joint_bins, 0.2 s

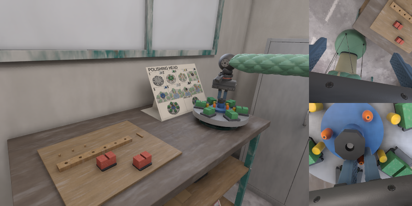R joints 89 116 -92 103 90 -87 -100, 350 -895 104, 0 1 -100, 100 -5 0, 13. L joints 118 26 -80 99 -61 106 -100, 637 -24 532, 0 0 -100, 0 -100 0, 110. Torso joints 644. Camera 272 71 401, 42 -84 -33, -89 -46 4

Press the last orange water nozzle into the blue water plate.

128 128 127 128 128 129 128 13 128 128 128 128 128 128 128 255 128
